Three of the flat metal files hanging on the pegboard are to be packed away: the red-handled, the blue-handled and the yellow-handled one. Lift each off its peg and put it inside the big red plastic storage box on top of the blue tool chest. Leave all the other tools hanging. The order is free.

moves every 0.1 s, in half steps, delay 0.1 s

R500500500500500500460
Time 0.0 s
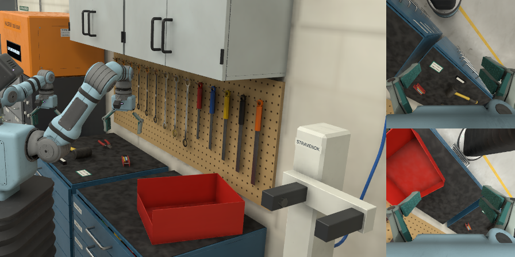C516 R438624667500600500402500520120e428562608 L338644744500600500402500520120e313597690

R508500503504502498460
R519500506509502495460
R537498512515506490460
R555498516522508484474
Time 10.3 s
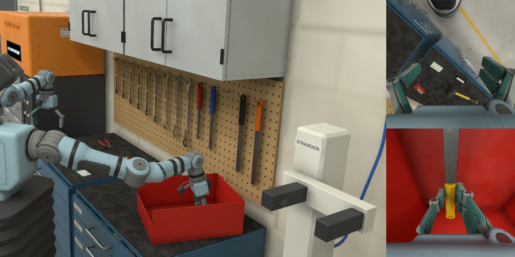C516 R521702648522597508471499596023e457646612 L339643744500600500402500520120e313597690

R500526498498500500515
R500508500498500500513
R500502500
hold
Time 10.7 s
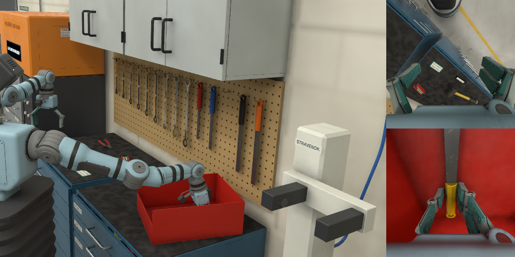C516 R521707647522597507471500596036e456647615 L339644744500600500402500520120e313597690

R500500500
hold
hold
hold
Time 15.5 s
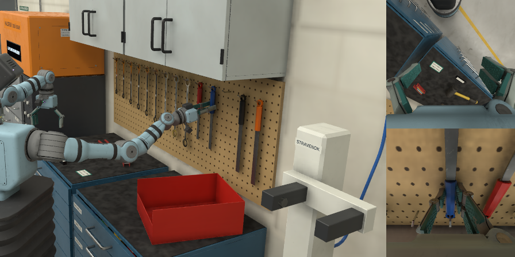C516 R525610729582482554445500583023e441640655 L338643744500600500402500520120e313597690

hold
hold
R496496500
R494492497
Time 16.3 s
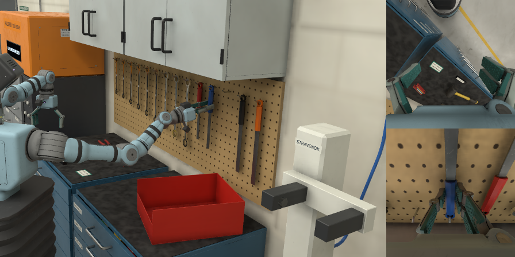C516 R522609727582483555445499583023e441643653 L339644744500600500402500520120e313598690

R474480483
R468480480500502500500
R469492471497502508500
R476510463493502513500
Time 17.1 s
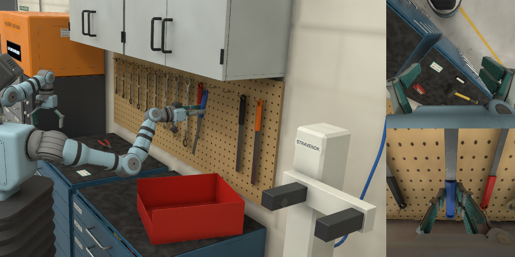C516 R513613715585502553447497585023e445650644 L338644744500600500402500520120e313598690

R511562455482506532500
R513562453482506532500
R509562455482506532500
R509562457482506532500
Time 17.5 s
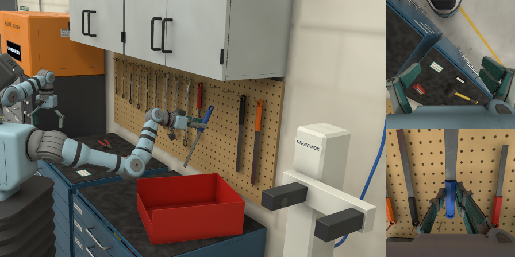C516 R515626706583527548451496587023e449649637 L339644744500600500402500520120e313598690

R506550464485506527500
R505536472490504519500
R502518486495502510500
R499506494498502504500
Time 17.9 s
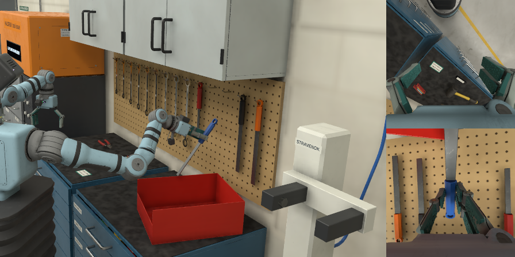C516 R516636699579544543454495589023e452648632 L339644744500600500402500520120e313598690

hold
R498498500
R500500500500500500500
R501508494497500506500
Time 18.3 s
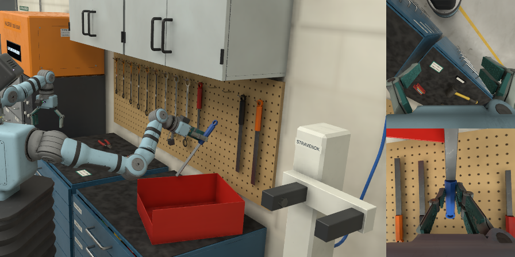C516 R516636699579545542455496589023e452648632 L339644744500600500402500520120e313598690

R501520488495502512500
R504538478490504519500
R505554470485504527500
R502564462482506532500
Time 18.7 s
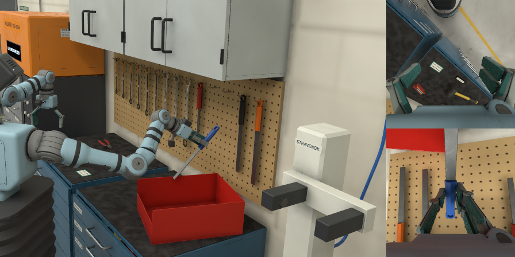C516 R517642696574555538457496590023e452647632 L339644744500600500402500520120e313598690

R501568456480506534500
R501570450480506534500
R504572446482506534500
R502574444482508534500
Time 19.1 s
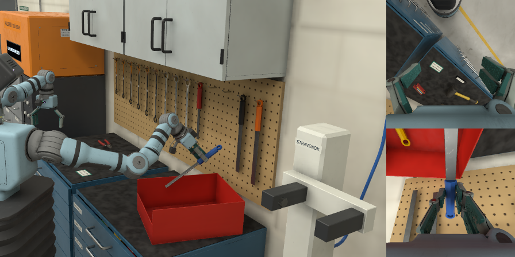C516 R518656687560575528461497592023e454645630 L339644744500600500402500520120e313598690

R498578441482508534500
R493586439482506534500
R491590435484506535500
R493588435486506533500
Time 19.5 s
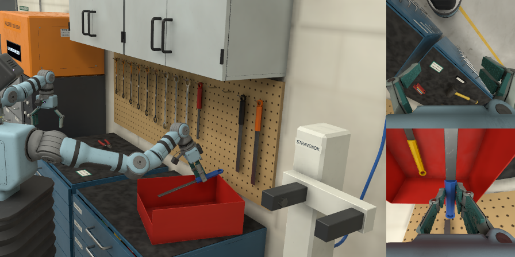C516 R517674675540590516466499594023e455644627 L339644744500600500402500520120e313598690

R495592435487506529500
R493598439489506525500
R491598449492506519500
R493584469495504512500
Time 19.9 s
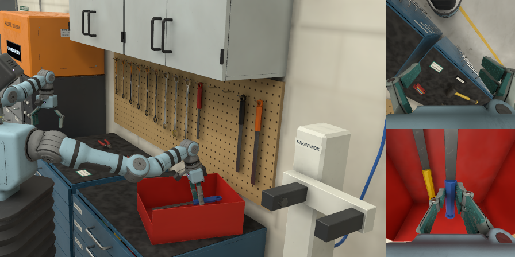C516 R516694663521597508470499595023e456645623 L339644744500600500402500520120e313598690

R496568485495502506500
R498544498
R500526502498500498514
R500508502500500498513
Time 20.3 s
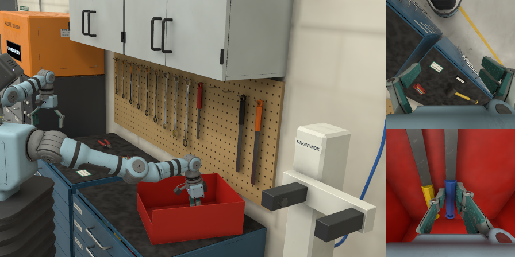C516 R515707660517598505471500596023e454648626 L339644744500600500402500520120e313597690

hold
hold
hold
R500500500
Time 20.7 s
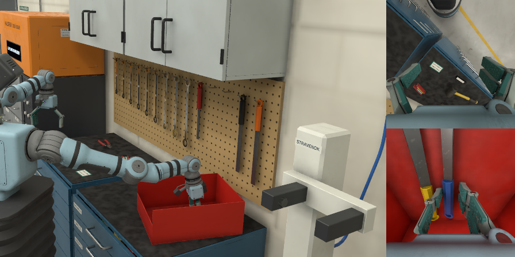C516 R515708660518598506471500596036e454648626 L338644744500600500402500520120e313598690

hold
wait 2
R502482502
R505462507500498498500
R506436521503498494500
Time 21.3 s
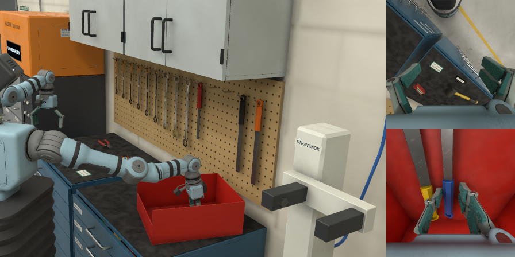C516 R516707660518598506471500596036e454648626 L339644744500600500402500520120e313598690

R502418534507496489518
R500408552512494483500
R501412566515492477500
R504418577517490474500
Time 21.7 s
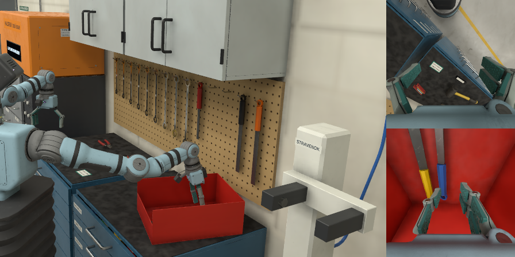C516 R517689668527596511468498595054e455645625 L339644744500600500402500520120e313598690

R505420583519490470500
R503424583522490468500
R501426581522488468500
R499428580522488468500
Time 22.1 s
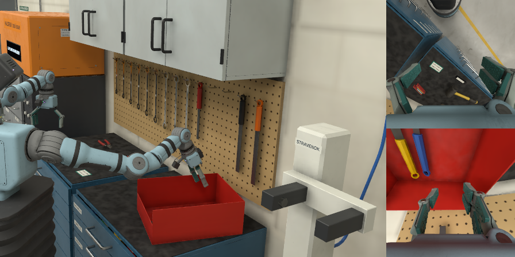C516 R518673684545586525460494592054e454646630 L338644744500600500402500520120e313598690

R499428580522488468500
R496428576524490468500
R490428569524490466500
R487430567524488466500
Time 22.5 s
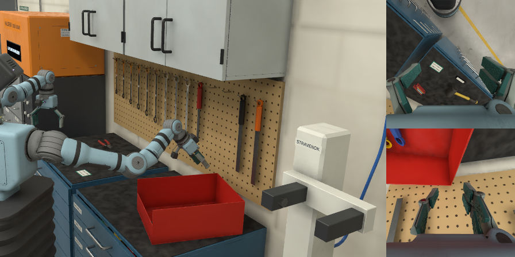C516 R518659700559570540452491587054e451647635 L339644744500600500402500520120e313597690

R483430567524488466500
R481428568524488466500
R479428568522490466500
R477430566522490468500
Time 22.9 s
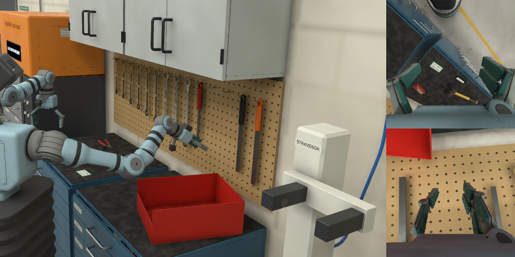C516 R515645713570548553444491582054e447649641 L339644744500600500402500520120e313598690

R475430562524488468500
R473430559524488466500
R472430557524490466500
R472430553522490466500
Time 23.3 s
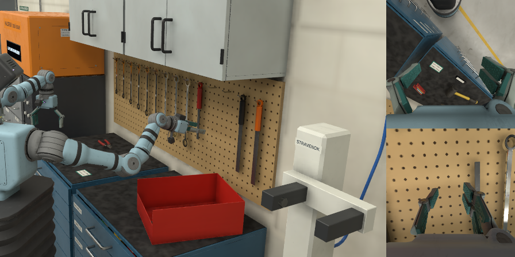C516 R510631726574524563436493577054e443651647 L338644744500600500402500520120e313598690

R472432551522490466500
R473434549522490468500
R471440543521490470500
R474454531515492477500
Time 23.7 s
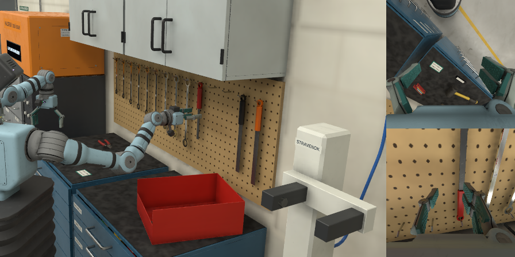C516 R506619735573501569431497573054e439650652 L338644744500600500402500520120e313597690

R482472520510494485500
R491486509
hold
hold
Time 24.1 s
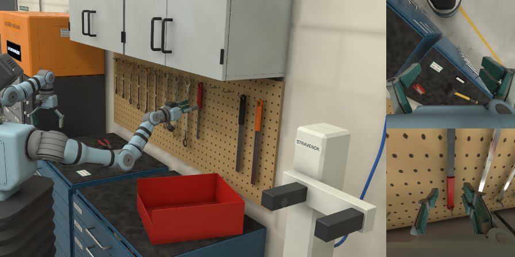C516 R502612740569488571428500570054e437650655 L338644744500600500402500520120e313598690

hold
R509496511500500500482
R518494524500502500500
R523496531500504500500
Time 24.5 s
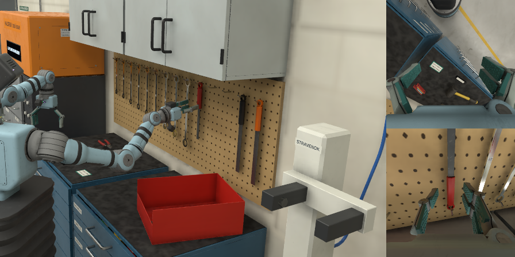C516 R503612741569488571428500570054e437649655 L339644744500600500402500520120e313598690

R523498529500504500500
R523496527500504500500
R521496524
R516496518500502500500
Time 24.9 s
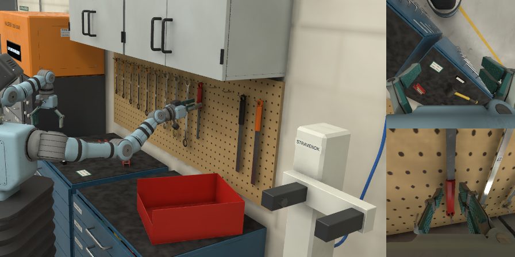C516 R509611748571487569430500572036e435636662 L339644744500600500402500520120e313597690

R509498511500502500464
R503498506
R500498504
hold
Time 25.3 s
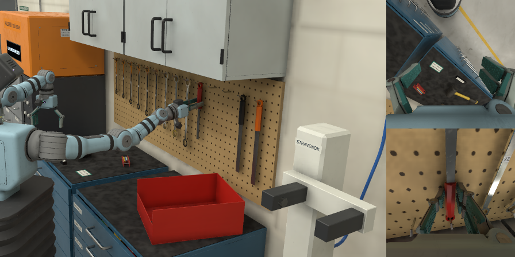C516 R511611750572487568431500572023e434631664 L339644744500600500402500520120e313597690

hold
R498494500
R494488495500500502500
R489486491
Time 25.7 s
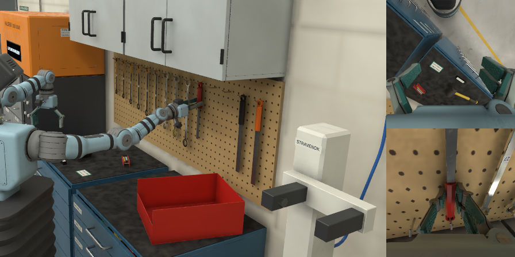C516 R511610750572488568431499572023e434631664 L339644744500600500402500520120e313598690

R481488488
R477488485
R476488483
R474484479
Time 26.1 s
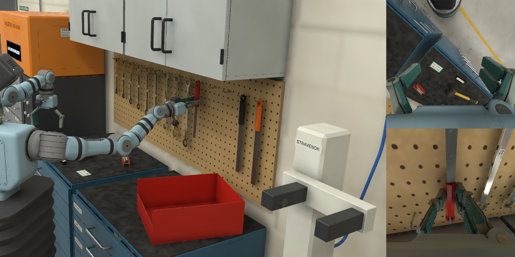C516 R507608747572489568431499572023e434638662 L339644744500600500402500520120e313598690

R471482475500500500500
R480494466495502506500
R491512457491504513500
R500534446484506520500
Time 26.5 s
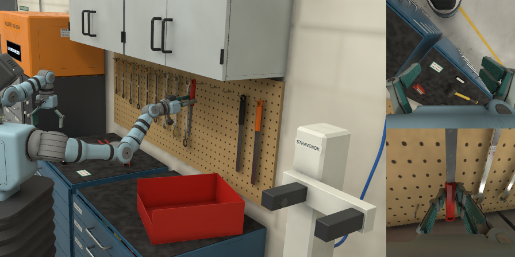C516 R502607741573494568432498573023e436645659 L338644744500600500402500520120e313598690

R507552438479508526500
R515558435477508530500
R521558436476508532500
R519556436476510532500
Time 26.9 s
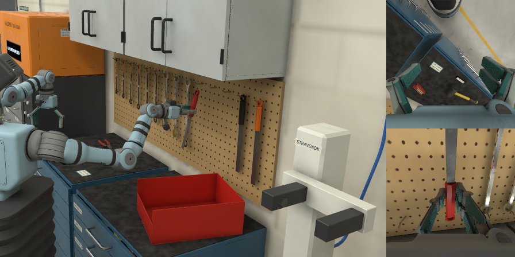C516 R504619728575519564435496576023e441648651 L339644744500600500402500520120e313598690

R517552435476510532500
R517552435476510532500
R519552436476510532500
R519558434476510534500
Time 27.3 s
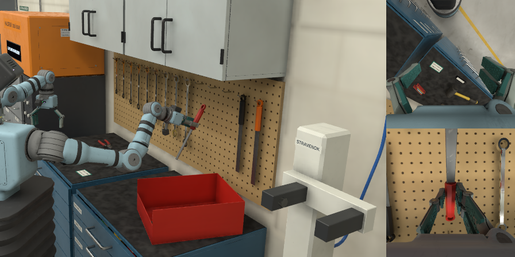C516 R506628717572541556440495580023e445647647 L338644744500600500402500520120e313598690

R517560435476510534500
R513560437478510532500
R510558443479510530500
R507550454483508526500
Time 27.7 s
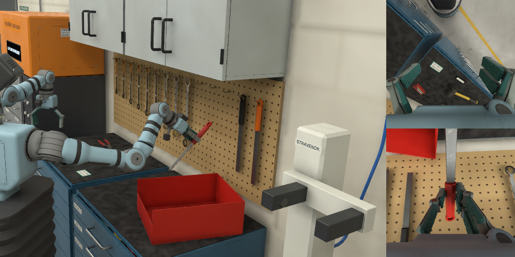C516 R509642703562566543447495585023e450643640 L339644744500600500402500520120e313598690

R503540468488508519500
R500522482493506509500
hold
hold
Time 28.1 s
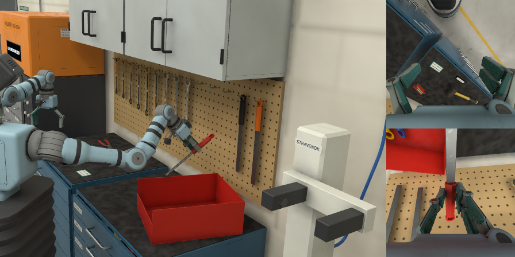C516 R510648699557573537451495587023e451643639 L339644744500600500402500520120e313598690

hold
hold
R499512492498502504500
R500532484495502510500
R501558474490506517500
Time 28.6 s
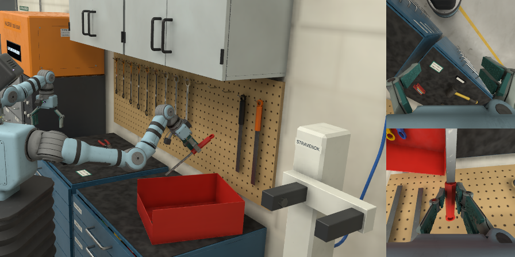C516 R510649698556575535451495587023e451643638 L338644744500600500402500520120e313598690

R502580466487508525500
R499594454485510531500
R496596445483512530500
R490592443483512530500
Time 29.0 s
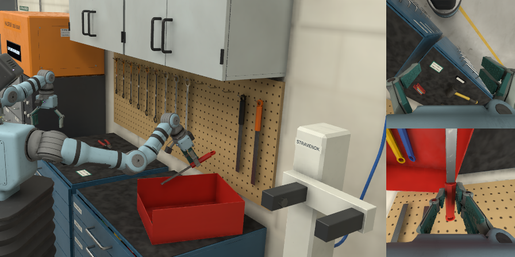C516 R510664692545585527456495590023e452645635 L339644744500600500402500520120e313598690

R488590442483512530500
R488590442483510530500
R488592444483510528500
R487592448485510525500
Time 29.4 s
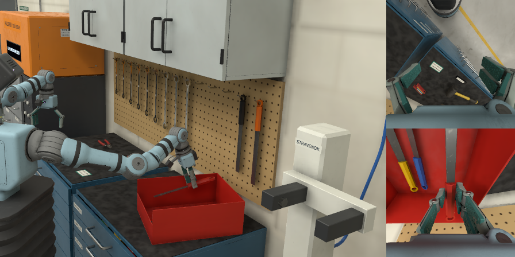C516 R508683680527595514465496593023e453647632 L339644744500600500402500520120e313598690

R487588456488510519500
R493578471493506511500
R498562486
R498540496
